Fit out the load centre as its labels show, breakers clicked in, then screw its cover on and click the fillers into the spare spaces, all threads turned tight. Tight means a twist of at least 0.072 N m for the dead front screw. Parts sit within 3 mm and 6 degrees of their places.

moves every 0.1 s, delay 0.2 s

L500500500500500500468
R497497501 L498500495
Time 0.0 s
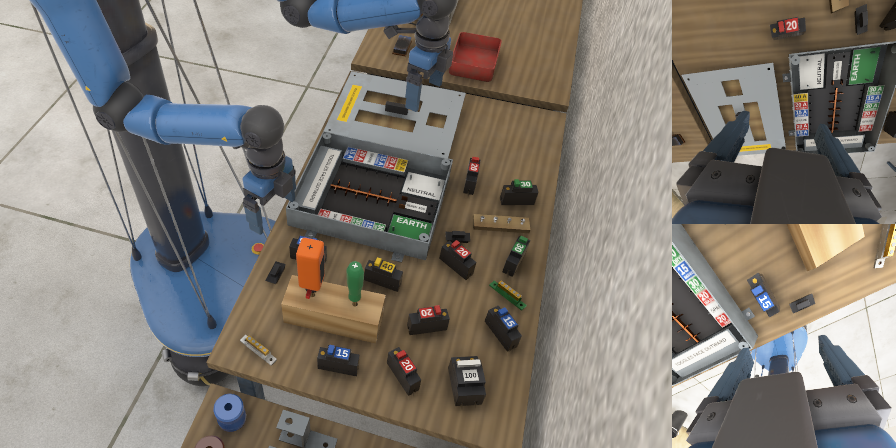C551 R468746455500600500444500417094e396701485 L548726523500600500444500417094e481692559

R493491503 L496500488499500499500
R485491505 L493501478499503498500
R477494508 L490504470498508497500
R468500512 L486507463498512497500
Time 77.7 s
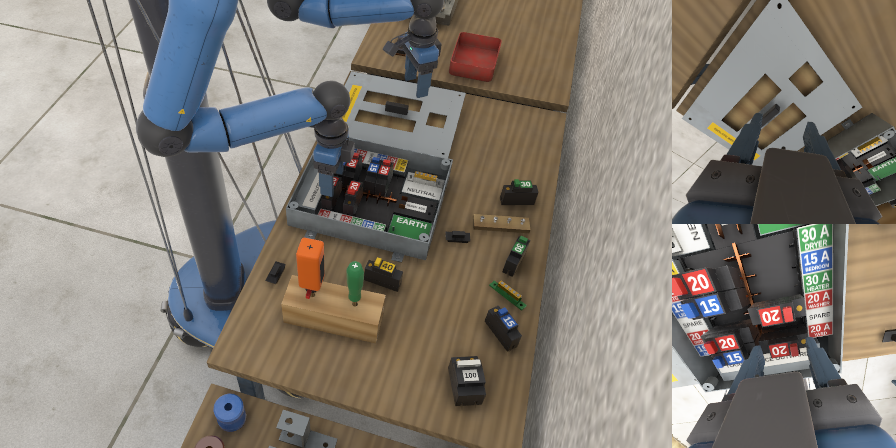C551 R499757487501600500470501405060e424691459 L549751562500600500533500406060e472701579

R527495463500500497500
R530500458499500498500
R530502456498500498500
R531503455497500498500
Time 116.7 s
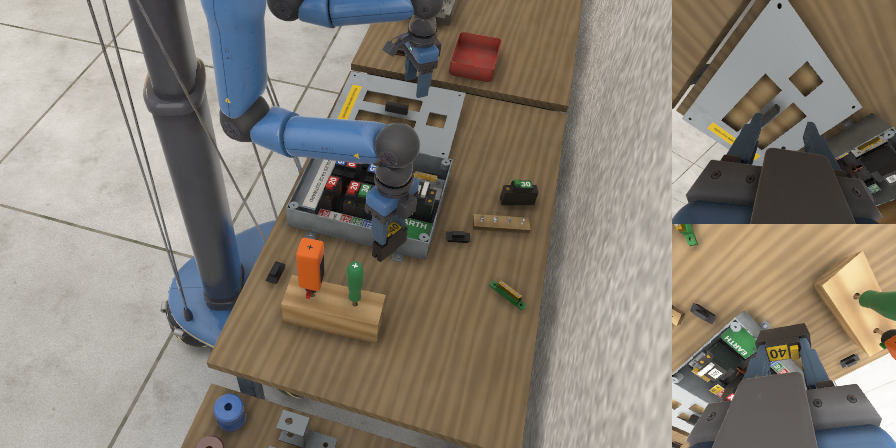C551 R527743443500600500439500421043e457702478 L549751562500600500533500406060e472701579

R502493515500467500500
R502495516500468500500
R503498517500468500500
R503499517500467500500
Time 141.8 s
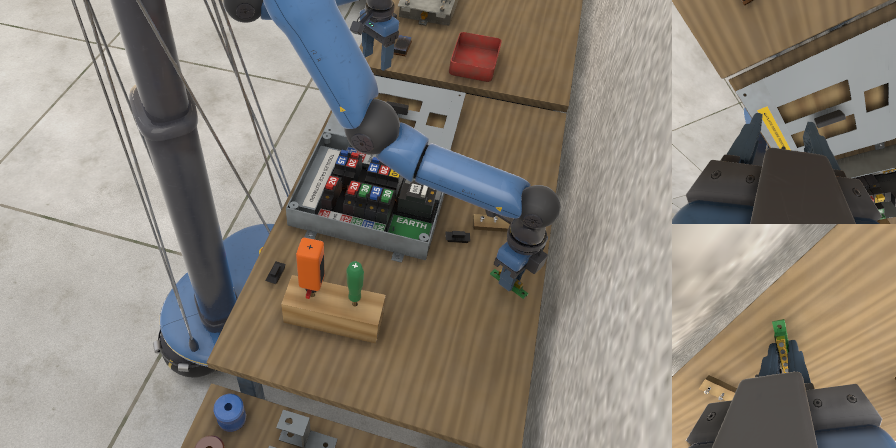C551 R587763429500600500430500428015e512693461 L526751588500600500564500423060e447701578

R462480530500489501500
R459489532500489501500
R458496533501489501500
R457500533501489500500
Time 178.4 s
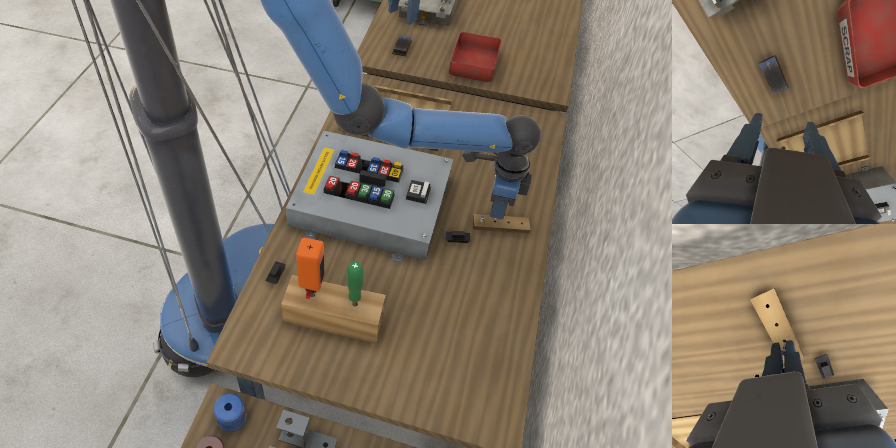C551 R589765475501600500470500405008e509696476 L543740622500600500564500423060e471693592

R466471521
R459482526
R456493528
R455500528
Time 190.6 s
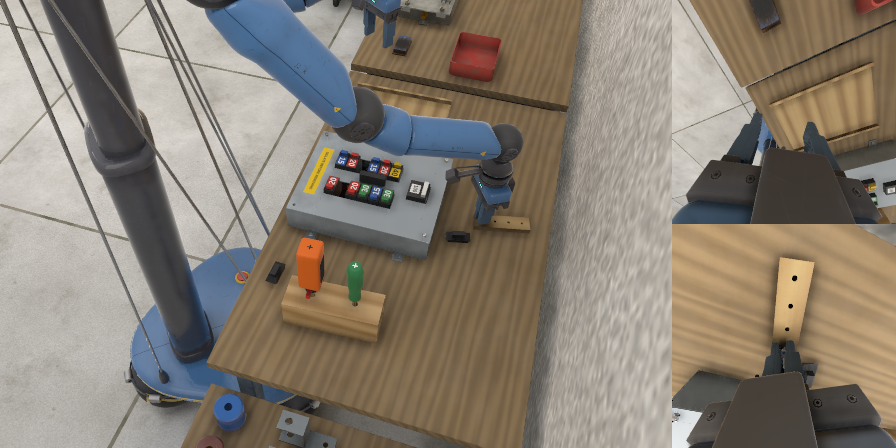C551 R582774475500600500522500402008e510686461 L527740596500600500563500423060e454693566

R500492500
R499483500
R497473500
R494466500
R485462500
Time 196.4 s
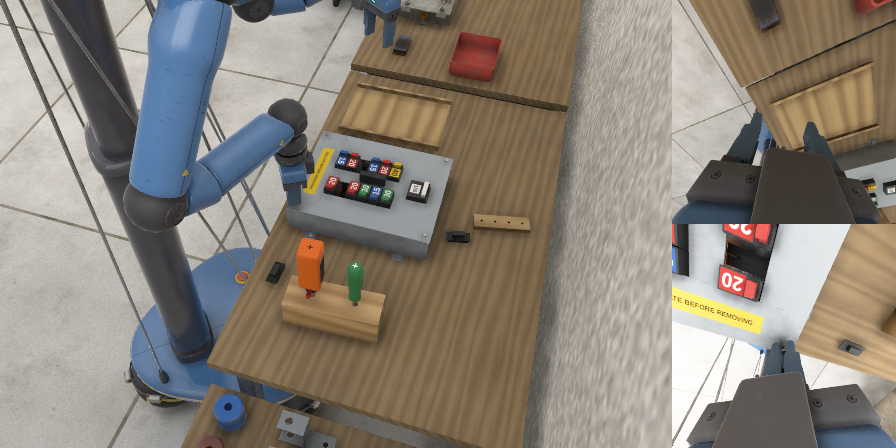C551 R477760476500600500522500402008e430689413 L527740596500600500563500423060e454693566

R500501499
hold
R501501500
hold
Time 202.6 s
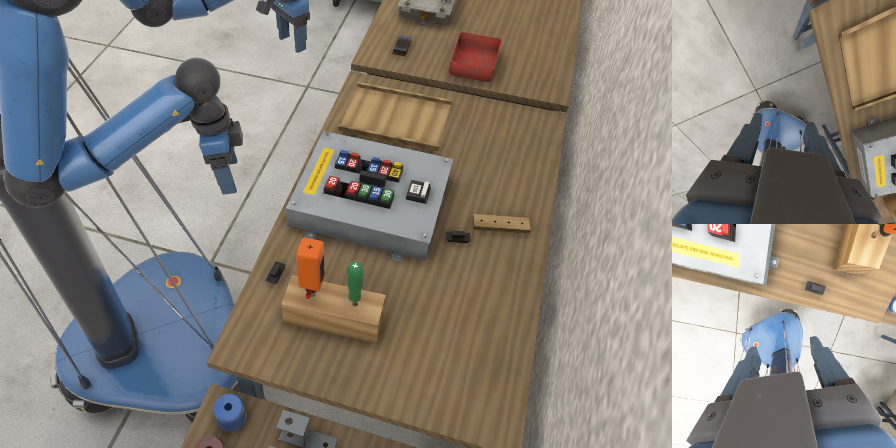C551 R453728462512599498507497400072e379698437 L472740591500600500563500422060e399693561

R549491478499506494500
R547491477499505495500
R545490473500505495500
R541488469500506494500
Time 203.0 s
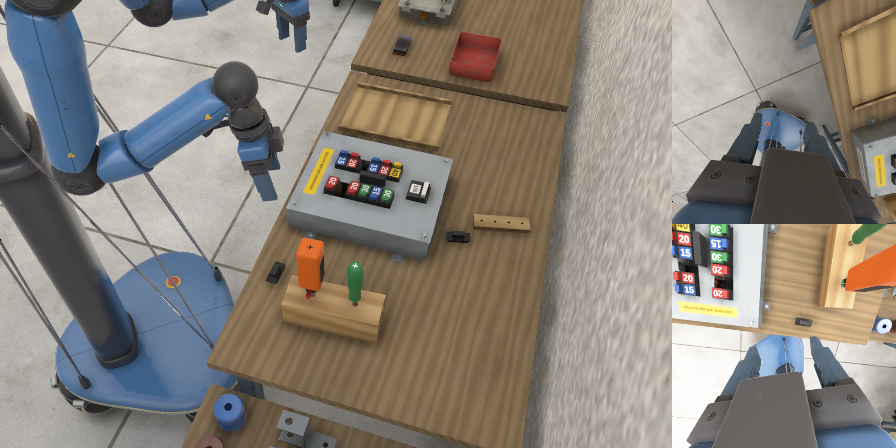C551 R475723453519598497498497400072e395702445 L472740591500600500563500422060e399693561

R534487464500506494500
R525487458500505495500
R512489455500505495500
R499492455500504495500
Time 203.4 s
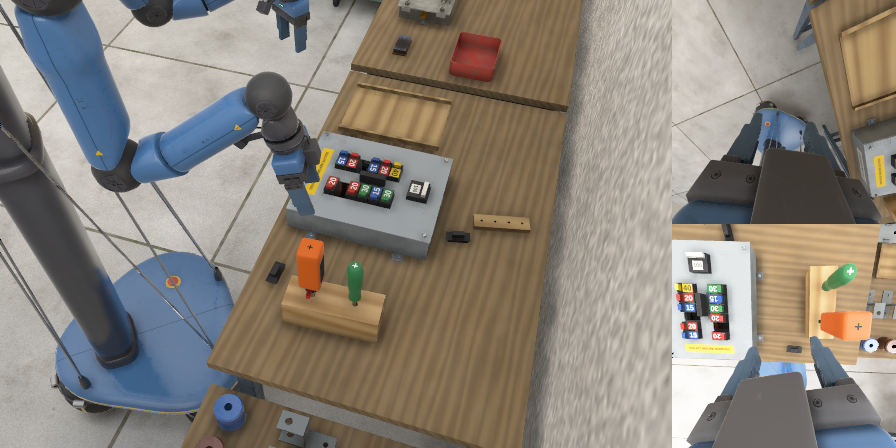C551 R492718438527596495489498401072e408702445 L472740591500600500563500422060e399693561

R490498462500503496500
R486506471500503497500
R489510483500502498500
R494510492500502499500
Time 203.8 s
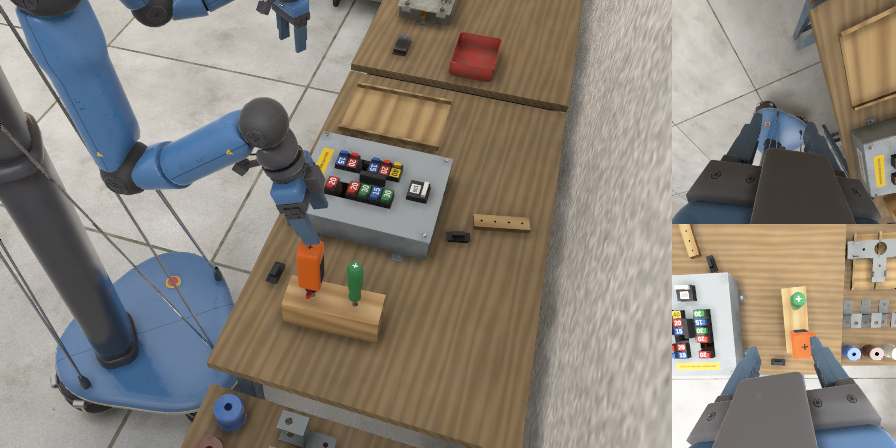C551 R491716420532594495484500401072e406702445 L472740591500600500563500422060e399693561

R498507497
hold
hold
hold
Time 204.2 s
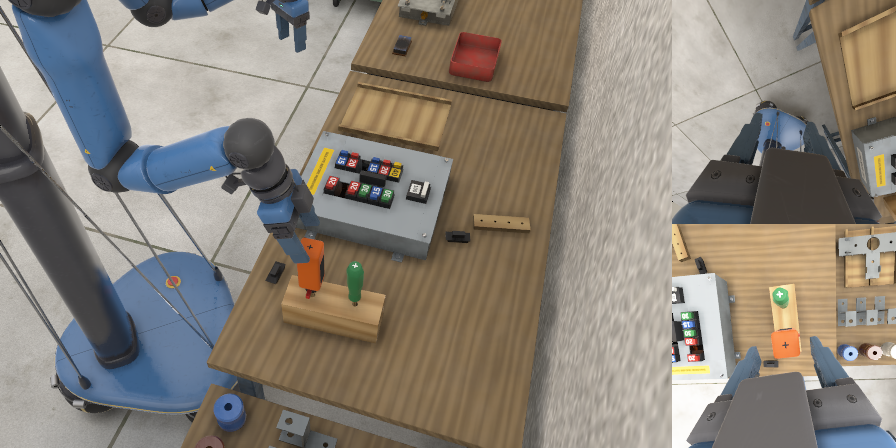C551 R488720416534594494481500402072e403702446 L472740591500600500563500422060e399693561

hold
R505505498499502500500
R509513496499505500500
R508521497500504500500
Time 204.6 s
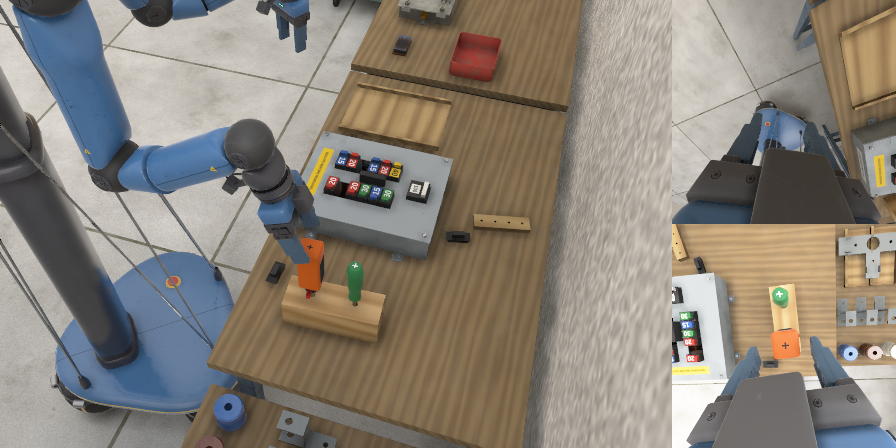C551 R489721416533594493480500402072e404702446 L472740591500600500563500422060e399693561

R505528498500502500500
R502530499
R500527500
R499520500
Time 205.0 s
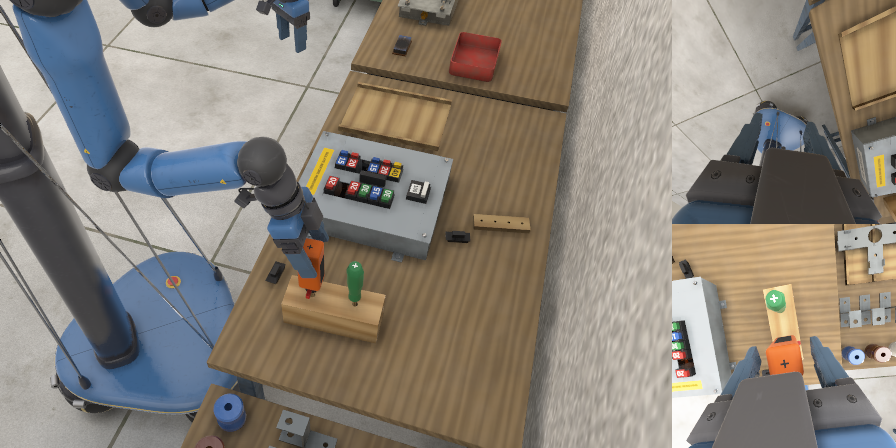C551 R492732415533594491476499403072e402702447 L472740591500600500563500422060e399693561

R499513500500500499460
R500506500500500499460
R501502500500500500460
hold
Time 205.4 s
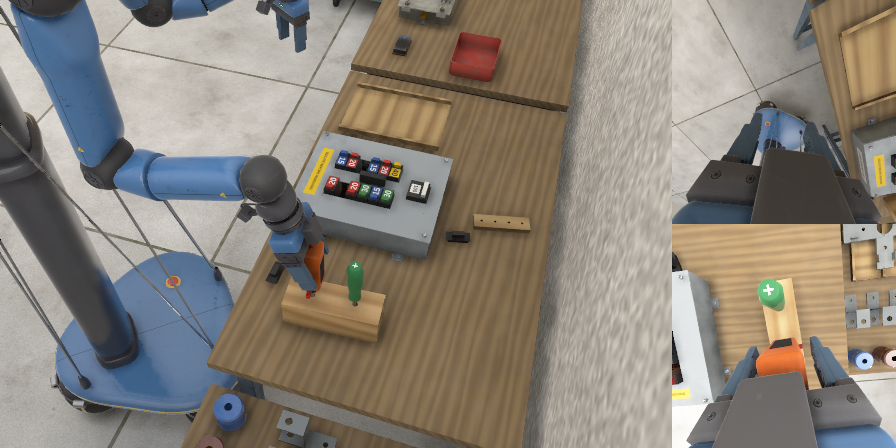C551 R492739415534594491476500403072e399702447 L472740591500600500563500422060e399693561

R500500500500500500460
R499499500500500500460
R499499500500500500490
R500499500500500500490
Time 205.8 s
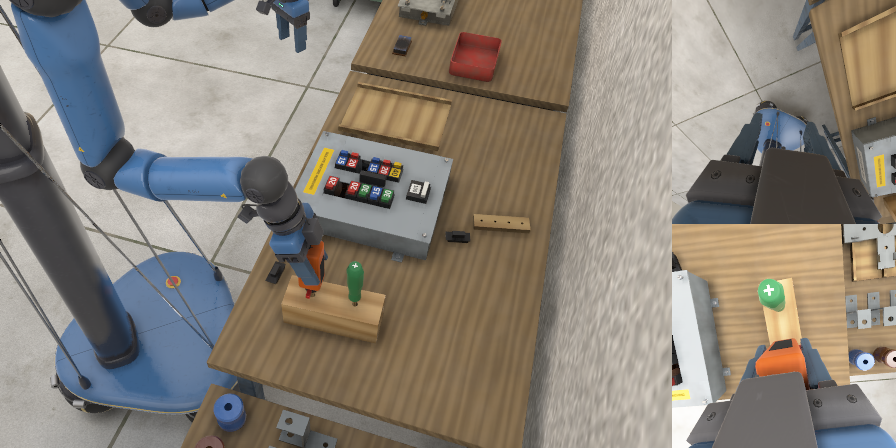C551 R492739415533594492476500403046e399702447 L472740591500600500563500422060e399693561

R500499500500500500490
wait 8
R499489500
R499477500
R500466500
R500458501
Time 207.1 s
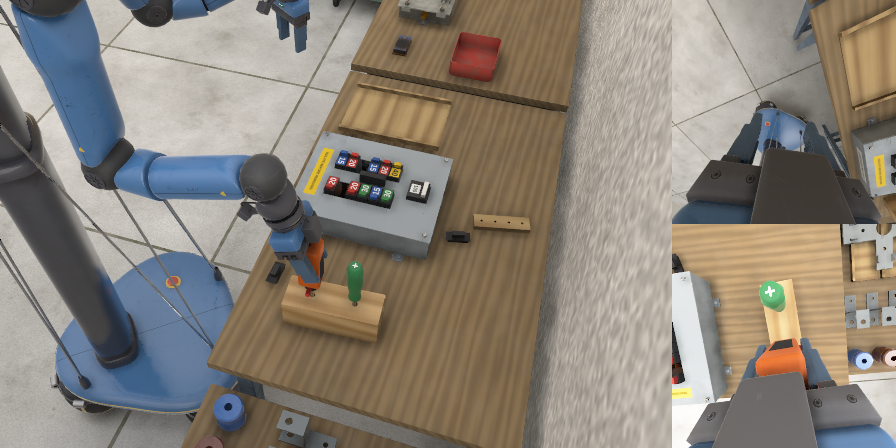C551 R492735415533594492476500403046e400702447 L472740591500600500563500422060e399693561

R501452502
R506451505500498500500
R520462514500496500500
R533477523500494500500
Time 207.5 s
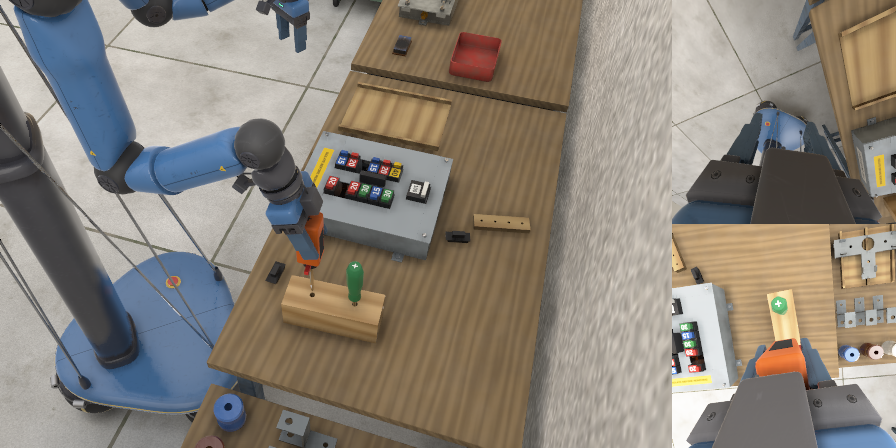C551 R493715416533594492477500403046e410702444 L472740591500600500563500422060e399693561

R540492529500493500500
R543502531500493500500
R544507530500493500500
R543508530501493500500
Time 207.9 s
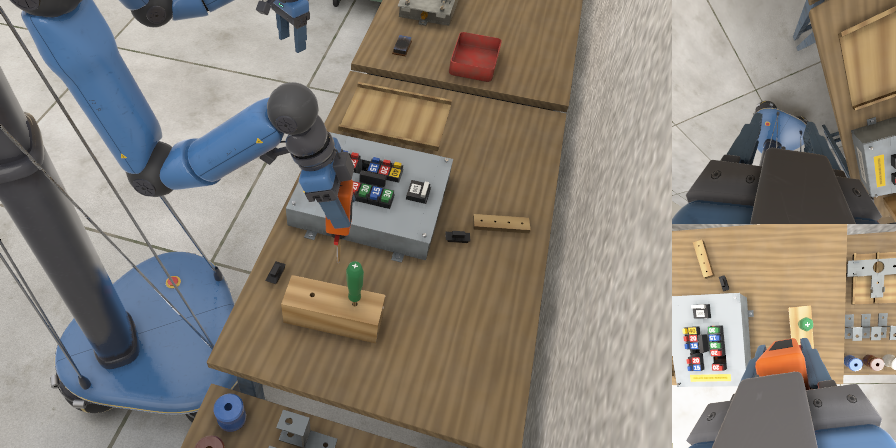C551 R510710428533594495487499401046e425700442 L472740591500600500563500422060e399693561

R543507530501493499500
R544506529500493499500
R543505529500493499500
R542505528500494499500
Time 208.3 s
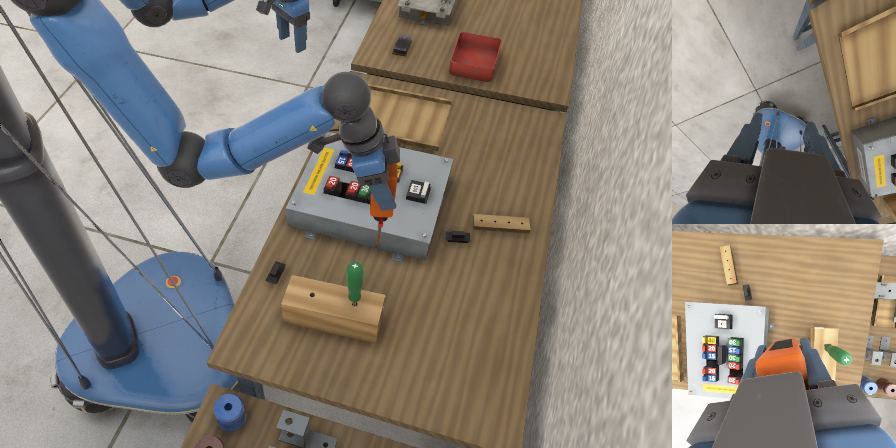C551 R529714441534594498497499400046e438695445 L472740591500600500563500422060e399693561

R536503524500495499500
R529502519501496499500
R520502513
R512502508
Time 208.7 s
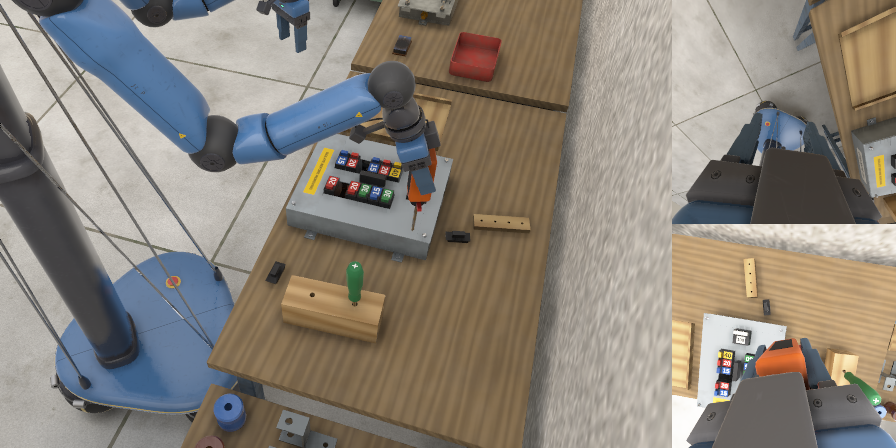C551 R546716452534594501505500400046e451689448 L472740591500600500563500422060e399693561

R505500503
R501499500
hold
hold
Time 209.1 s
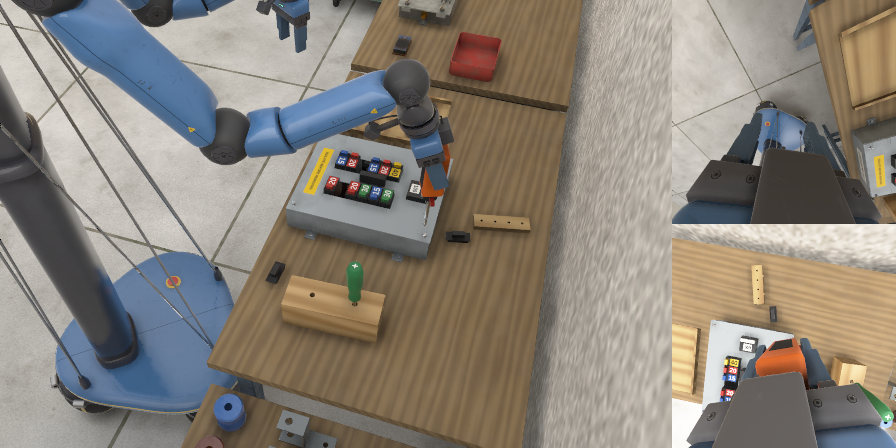C551 R549717454535594502505500400046e453687449 L472740591500600500563500422060e399693561

hold
R499503499499499499500
R499507499
R499508499
R499508500
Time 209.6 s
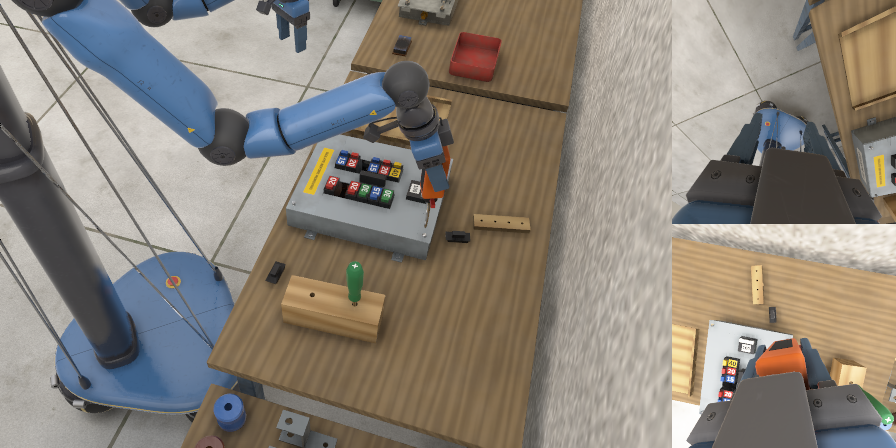C551 R549719454535594502506499400046e452688449 L472740591500600500563500422060e399693561

R499507500
R500506500
R500505500
R499505500
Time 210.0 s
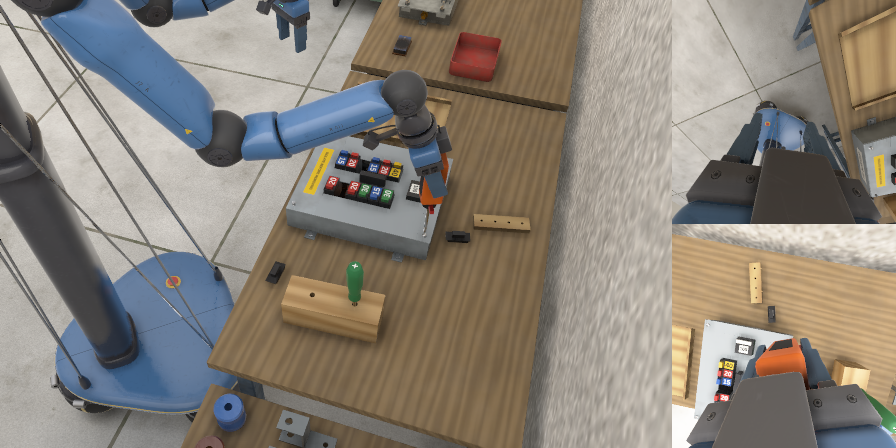C551 R549723454535594502506499400046e451689449 L472740591500600500563500422060e399693561

R499505500
R499506500
hold
hold
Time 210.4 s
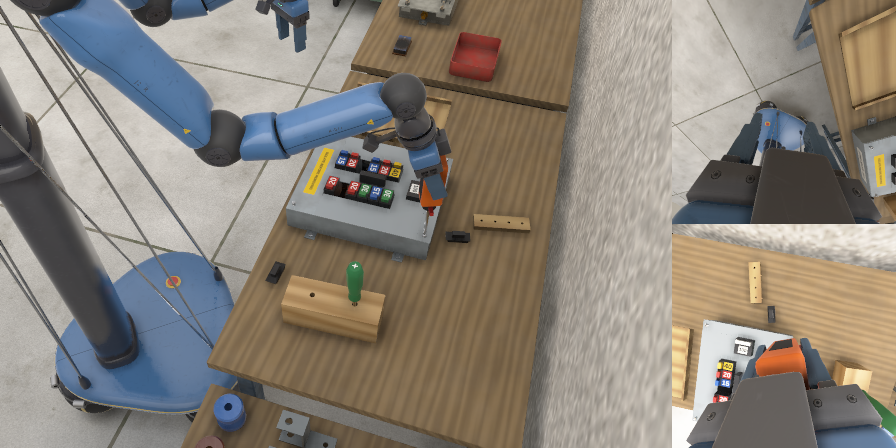C551 R549724454536593501506499400046e451689449 L471740591500600500563500422060e399693561

hold
R500507499
R500507499500500500500
hold
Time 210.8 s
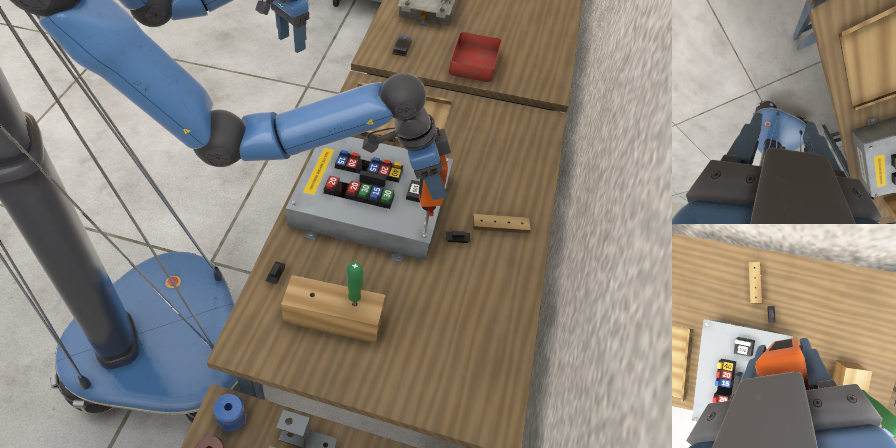C551 R549724454536593502506499400046e451689449 L472740591500600500563500422060e399693561

hold
hold
hold
hold
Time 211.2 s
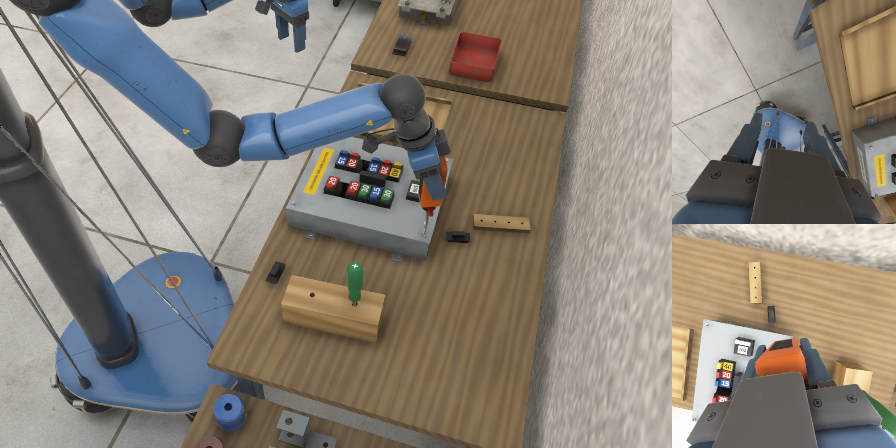C551 R549724454536593502506499400046e451689449 L472740591500600500563500422060e399693561

R500506500
R500507500
hold
hold
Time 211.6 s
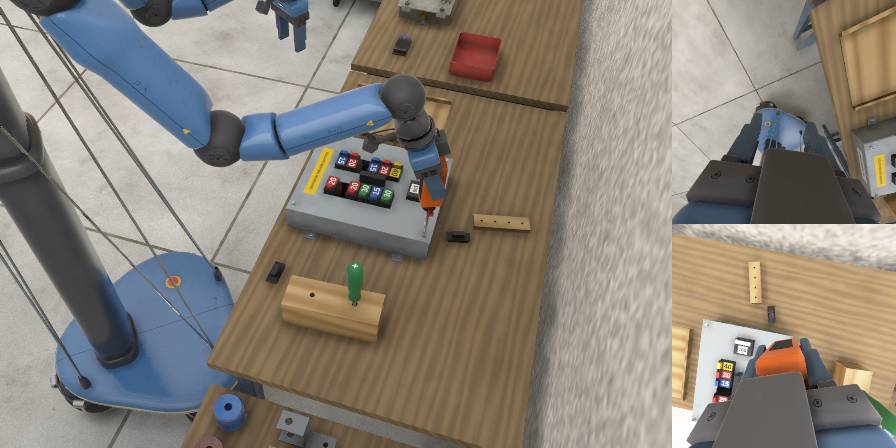C551 R549724454536593501506499400046e451689449 L472740591500600500563500422060e399693561

hold
hold
hold
hold
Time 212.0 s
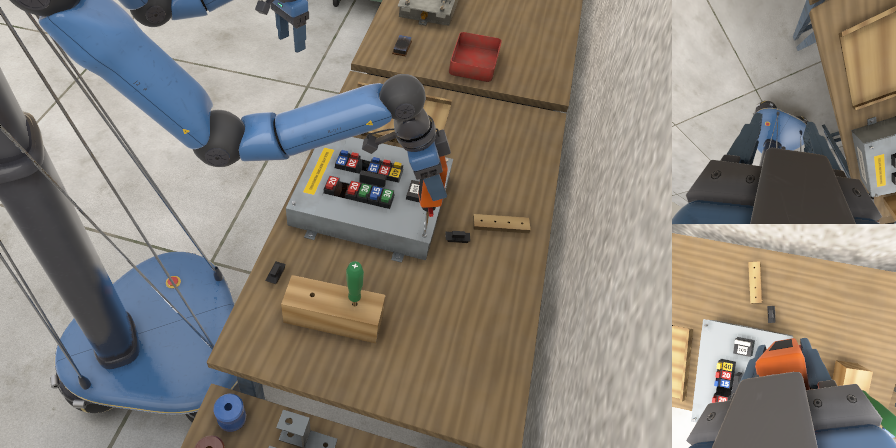C551 R549724454536593501506499400046e451689449 L472740591500600500563500422060e399693561

hold
R500507499
hold
hold
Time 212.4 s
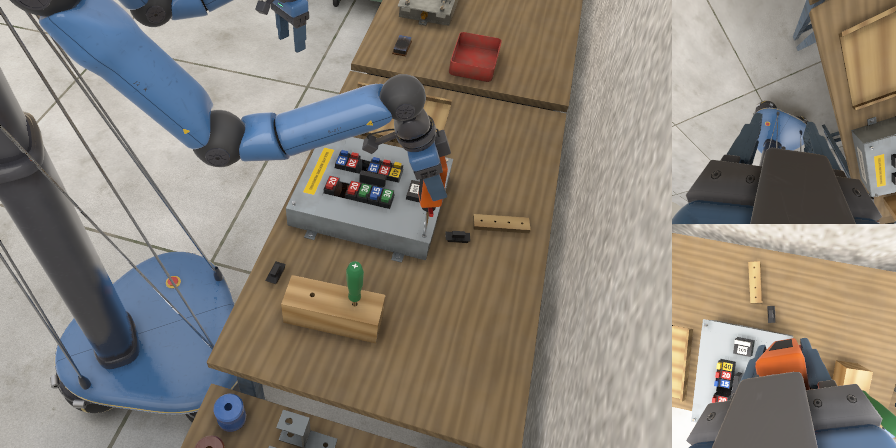C551 R549725454536593502506499400046e451689449 L472740591500600500563500422060e399693561

hold
hold
hold
hold
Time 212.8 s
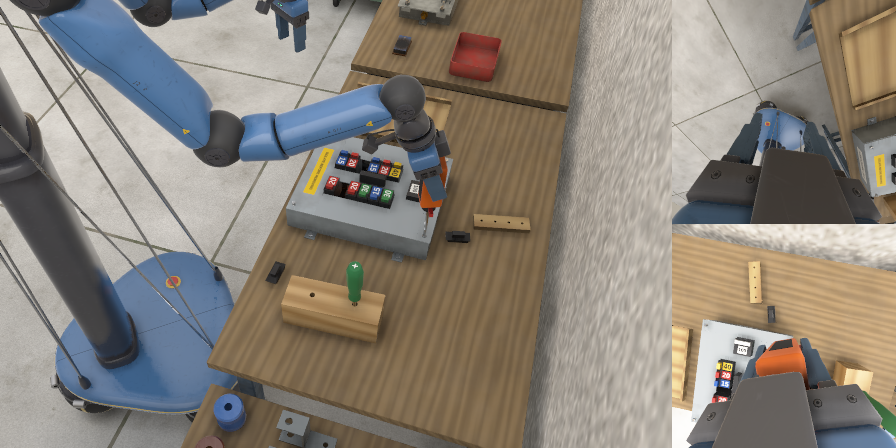C551 R549725454536593502506499400046e451689449 L472740591500600500563500422060e399693561

hold
R500507500
hold
hold
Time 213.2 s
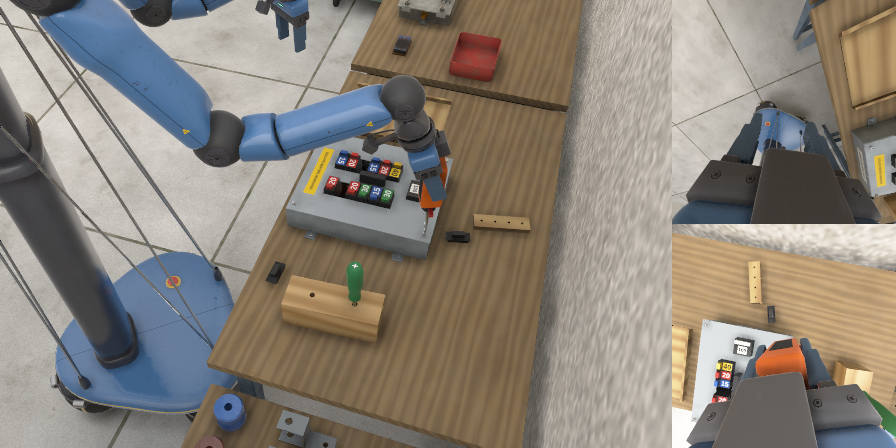C551 R549725454536593502506499400046e451689449 L472740591500600500563500422060e399693561

R500507499
hold
hold
hold
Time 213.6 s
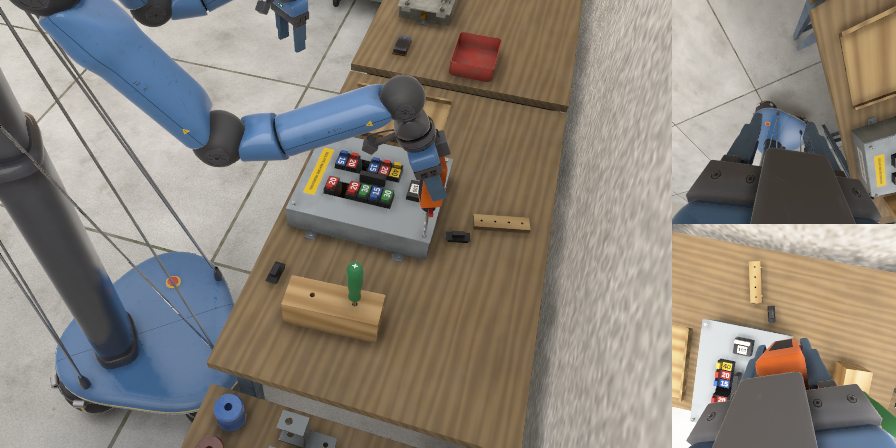C551 R549725454536593502507499400046e451689449 L472740591500600500563500422060e399693561

hold
hold
hold
hold
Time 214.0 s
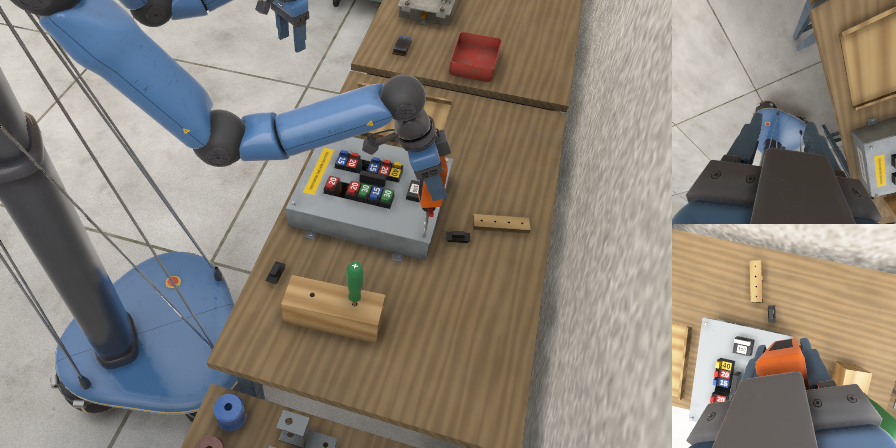C551 R549725454536593502508499400046e451689449 L472740591500600500563500422060e399693561

hold
R500503499500501500500
R500500499500499500500
R500497499500497500500
R500494500500497500500
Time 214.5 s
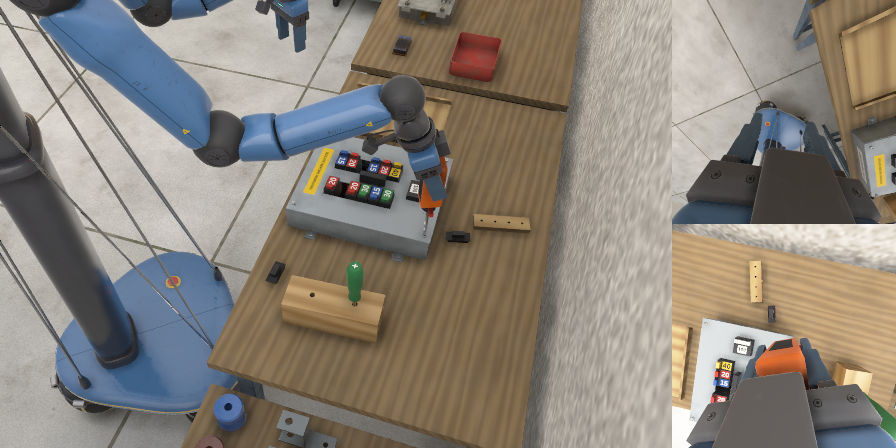C551 R549725454536593502508499400046e451689449 L472740591500600500563500422060e399693561

R499491500499498500500
R499488500
R499485500500499500500
R500482502
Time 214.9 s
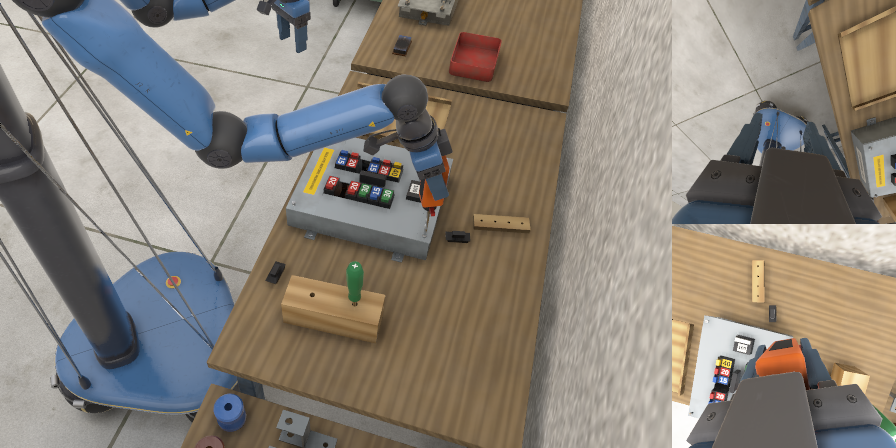C551 R549723454535594503512499401046e451689448 L472740591500600500563500422060e399693561

R503479510500499500500
R506480520500497500500
R510486533500495500500
R513493544500494500500
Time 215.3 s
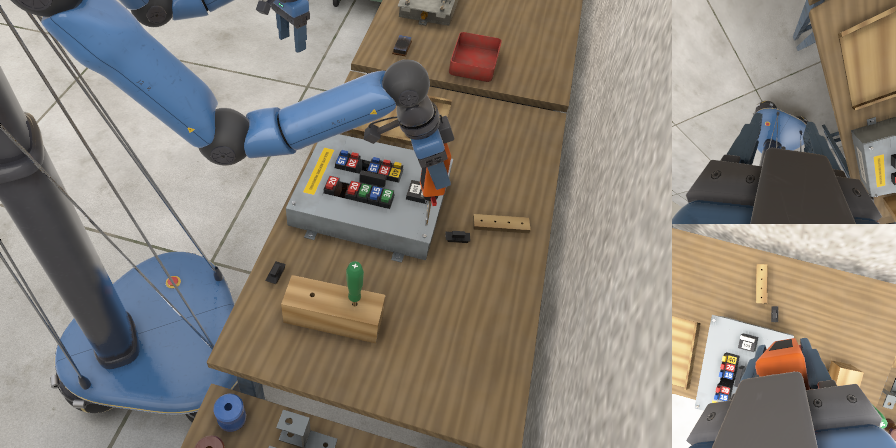C551 R550715457535594504514499401046e455686450 L472740591500600500563500422060e399693561

R514498548500494500500
R514501549500493500500
R514503549501493499500
R514503548501493499500
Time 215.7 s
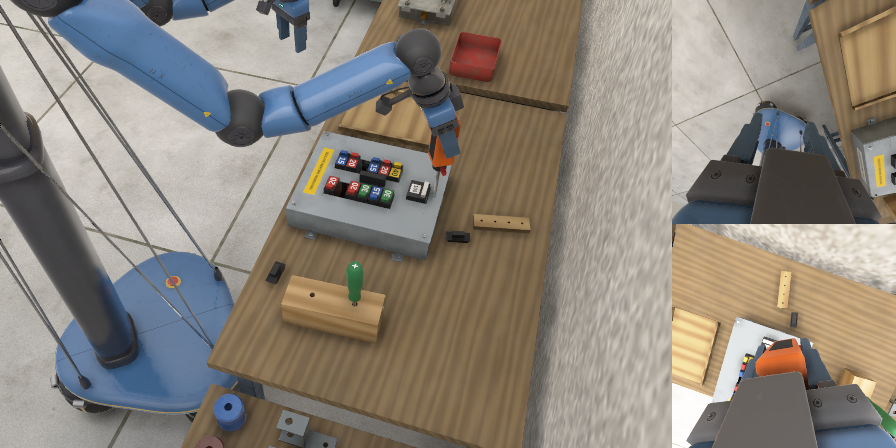C551 R556713476534594507523499403046e462680459 L472740591500600500563500422060e399693561

R514503546500493500500
R513502544500494500500
R511503538501495499500
R509503531501497499500
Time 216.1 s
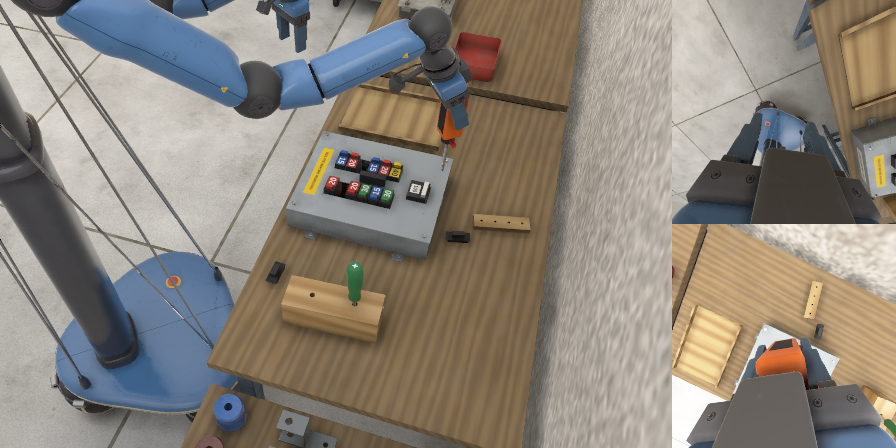C551 R563715497533594510533499406046e468671468 L472740591500600500563500422060e399693561

R506504520500498500500
R503504511
R500502504
hold
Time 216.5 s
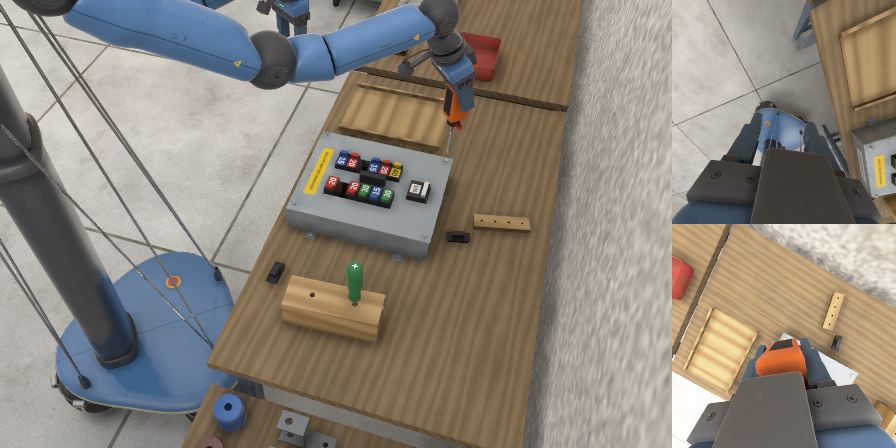C551 R566718510533594512537499407046e472664473 L472740591500600500563500422060e399693561

hold
hold
hold
R500501500
